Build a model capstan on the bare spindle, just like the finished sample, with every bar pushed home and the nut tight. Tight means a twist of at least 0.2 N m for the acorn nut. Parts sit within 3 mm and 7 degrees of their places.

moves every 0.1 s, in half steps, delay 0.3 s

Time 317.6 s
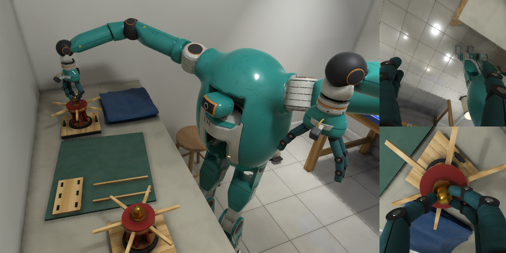C535 R369654529498600501416498555017t500483645i512517645m488517646e437580558 L577605374500600500426500567126t500575645i512426647m488426647e648570387

R498500501500606500500
R499500503499606498500e497496491
R499500503499606498500
R499500503502606499500
R501500502502608499500
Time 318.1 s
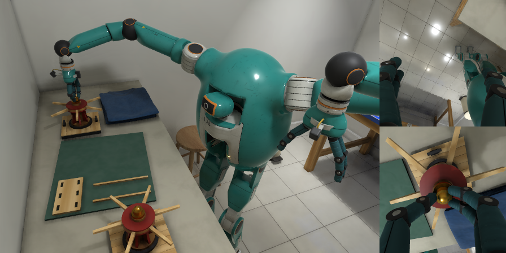C535 R368654529499600502502498600016t500483645i512516646m488516646e436580556 L577605374500600500426500567126t500575645i512426647m488426647e648570387

R501502502500606500500
R501502502500606500500
R501500504499606498500
R501500504499606498500e499494496
R503500501502606499500
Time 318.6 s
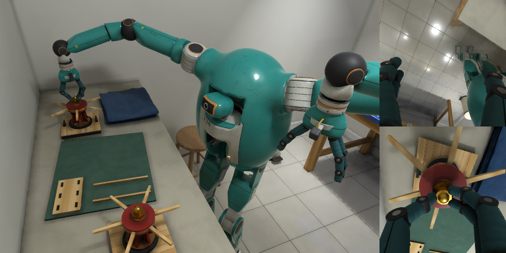C535 R368654529502600501586498552016t500483645i512516646m488516646e435580554 L577605374500600500426500567126t500575645i512426647m488426647e648570387

R503500501502606499500
R503500501500606500500
R503500501500606500500
R503500501499604498500
R503500501499606498500
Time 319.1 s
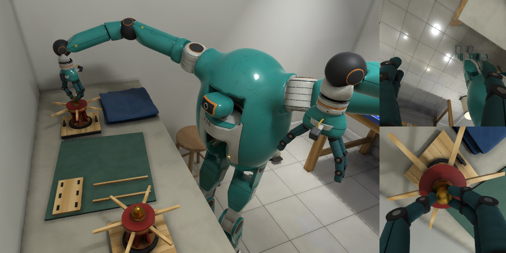C535 R368654529502600500589498455016t500482645i512516646m488516646e436579554 L577605374500600500426500567126t500575645i512426647m488426647e648570387

R504500501500606500500
R504500499500606500500e503490503
R504502499500606500500
R504500499500606500500
R502500499500598500500
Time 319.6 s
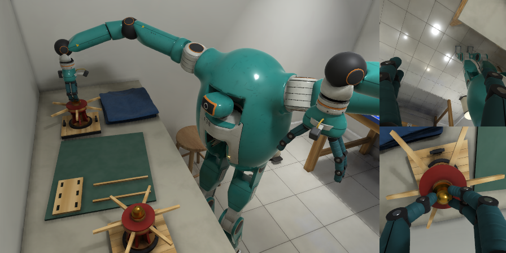C535 R368654530501600498510498401016t500483645i512516646m488516646e436579555 L577605374500600500426500567126t500575645i512426647m488426647e648570387

R501502497500560500500
R501500497500522500500
hold
hold
Rt500508497i500495498m500494498
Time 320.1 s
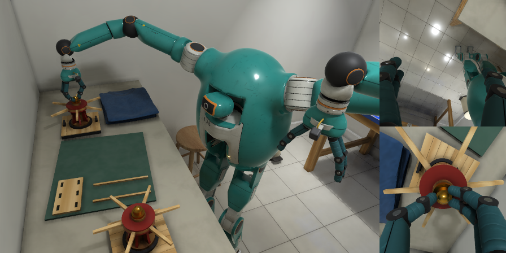C535 R369654530498600499431498428016t500483645i512516646m488516646e437577556 L577605374500600500426500567126t500575645i512426647m488426647e648570387

Rt500503499i500498499m500498499
Rt500499500i500501500m500501500
Rt500498500i500502500m500502500
Rt500497500i500503500m500503500
Rt500496500i500504500m500504500
Rt500492500i500507500m500508500
Rt500494500
Rm500505500
